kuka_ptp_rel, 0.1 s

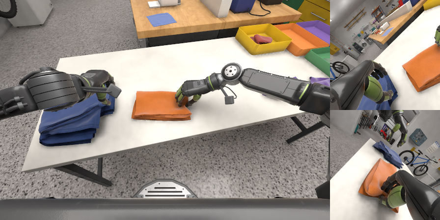R joints 74 46 -91 92 127 -44 -66, 463 -80 23, 1 28 -96, 3 96 28, 14, tips 14 30 125, 21 60 126, 4 58 126, -12 57 122, -28 58 110. L joints 70 61 -68 143 41 -89 74, 416 193 142, 20 0 -98, -98 2 -20, 46, tips 15 -17 124, 21 -77 126, 4 -77 125, -13 -78 121, -27 -79 110. Torso joints 352. Base. Head 0 55. Camera 93 0 509, 57 0 -82, 0 -100 0

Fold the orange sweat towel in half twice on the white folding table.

R: PTP_REL {A1 -0.18, A2 0.05, A3 0.17, A4 -0.01, A5 0.18, A6 0.02, A7 -0.22}
R: GRIP(0.0)
R: SET_thumb({thumb_x 0.3, thumb_y -0.9, thumb_z -0.2})
R: SET_index({index_x 0.0, index_y -1.7, index_z 0.2})
R: SET_middle({middle_x 0.0, middle_y -1.7, middle_z 0.1})
R: SET_ring({ring_x 0.0, ring_y -1.3, ring_z 0.1})
R: SET_little({little_x -0.1, little_y -1.7, little_z -0.5})
L: GRIP(45.9)
